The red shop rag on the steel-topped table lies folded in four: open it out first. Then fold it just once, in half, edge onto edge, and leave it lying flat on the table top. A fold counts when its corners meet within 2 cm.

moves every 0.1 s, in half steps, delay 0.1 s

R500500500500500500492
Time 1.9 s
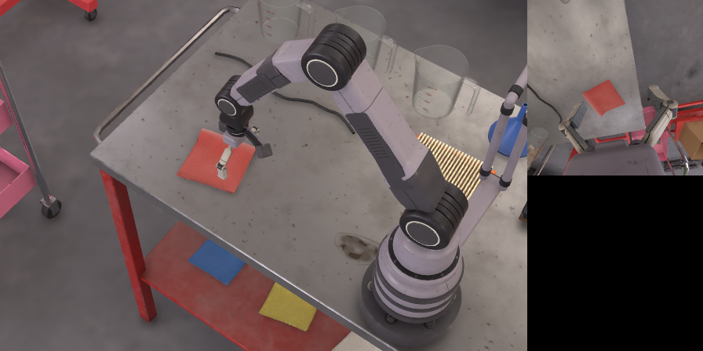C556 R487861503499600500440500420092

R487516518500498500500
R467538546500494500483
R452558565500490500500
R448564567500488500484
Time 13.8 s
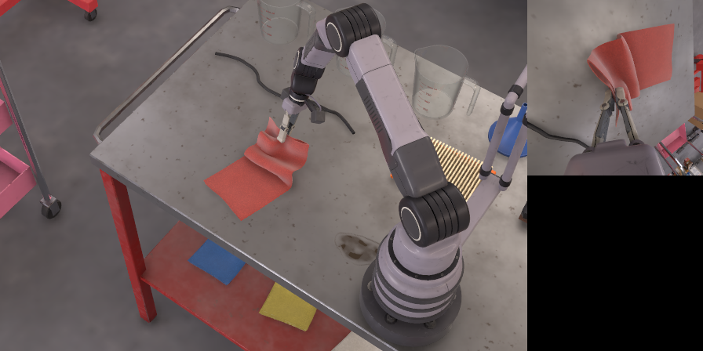C556 R514898547473594477429465439002

R561552551500508500500
R547562541502506498500
R526546524
hold
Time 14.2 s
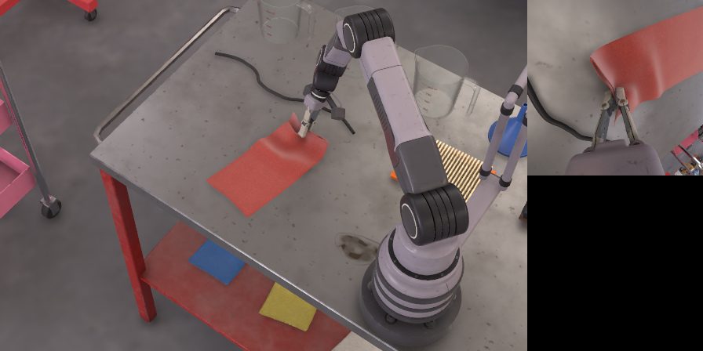C556 R526908557473594479426466442003

hold
hold
hold
R500500500500500500513
R502498502500500500529
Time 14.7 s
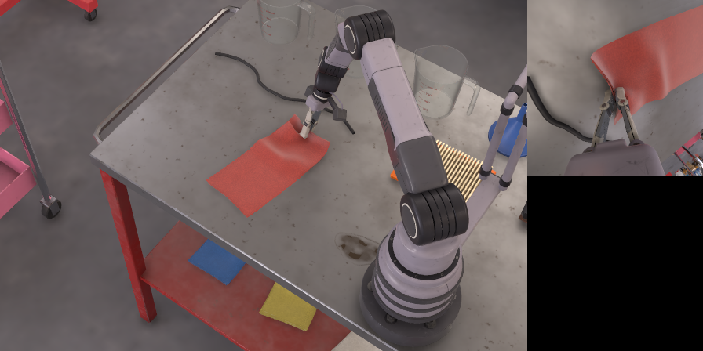C556 R526909557473594479426466442003

R512494510505500495500
R521486519510500488536
R526476522515500481500
R524468521515504479500
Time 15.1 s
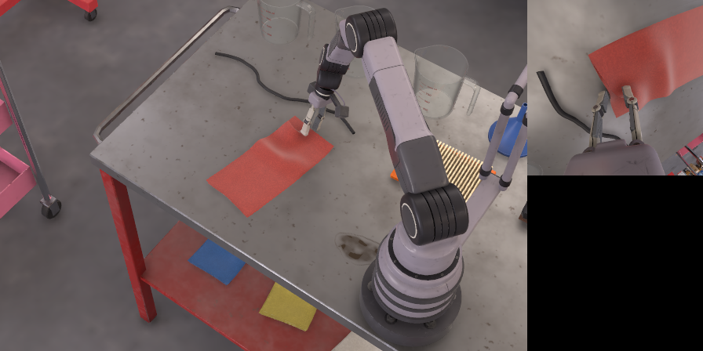C556 R529907560478596483424473441029

R506464509509528482500
R479466495504556487500
R448472478500570490500
R426480465498572490500
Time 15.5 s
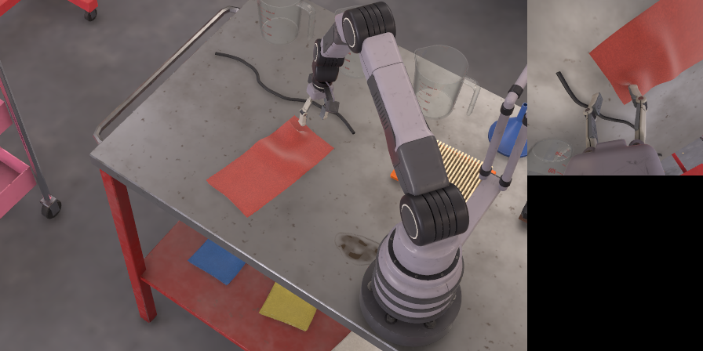C556 R528900561487599493409485462045

R408490456498572490500
R399496453498572490500
R397504452501570492500
R397510452501570492500
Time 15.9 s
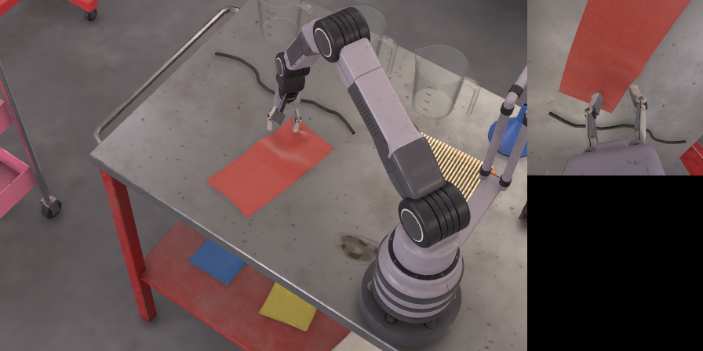C556 R509898552491600497401492511045

R403516453499570492500
R412520457499572492500
R434526468499574492500
R456528479501570492500
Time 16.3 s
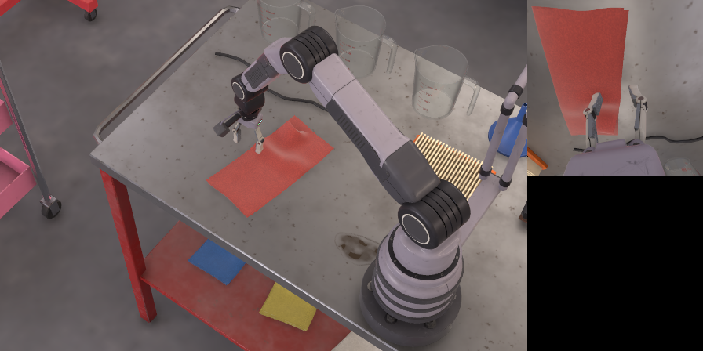C556 R489902543497600500418497557045

R478520489499546494500
hold
hold
hold
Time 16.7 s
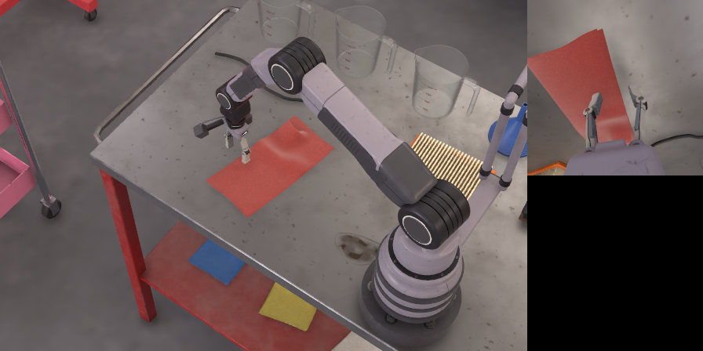C556 R485905541500600500436500577045

R505520495500500498500
R509540491498500498500
R507542491498500498500
R504528497
R500514500
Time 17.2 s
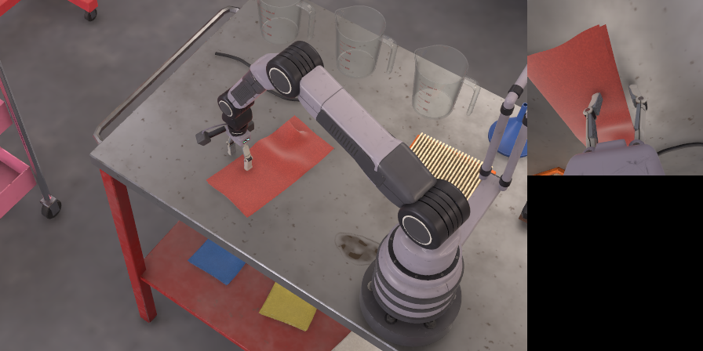C556 R486911540501600499436502577045

hold
hold
hold
R502504498500500500489
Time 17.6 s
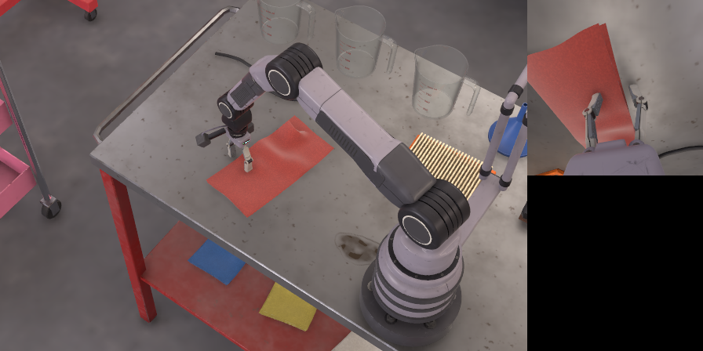C556 R486912540502600498436502577046

R505502495500500500480
R505502495
R505502495500500500500
hold
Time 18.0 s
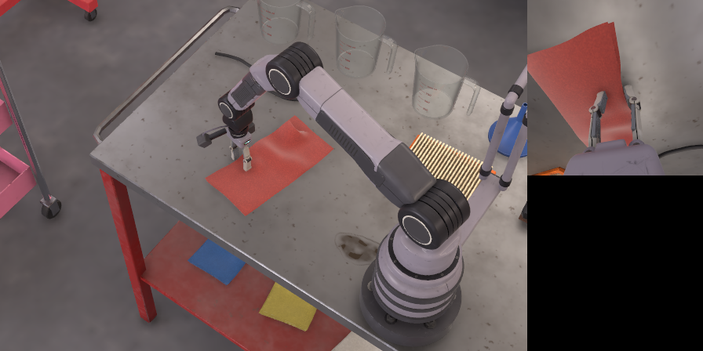C556 R487911539502600498436503577028

R502504498503500504495
R503502495519500519500
R509498491536500537493
R512498488545500543500
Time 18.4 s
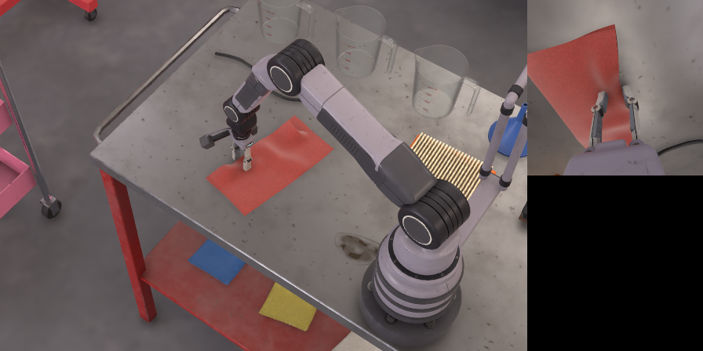C556 R487911539494600507437491577023

R512498488545500543494
R510500488541500540500
R507502491529500532500
R500506500498500500500
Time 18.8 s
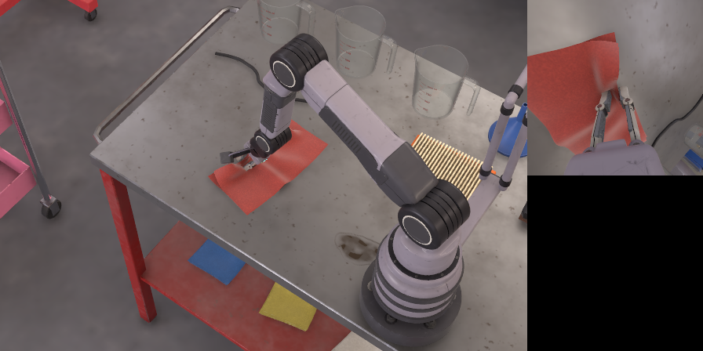C556 R489910536467587535445452568014

R493508509469500469500
R490510512454500453500
R491510509452500453493
R493508509466500467500
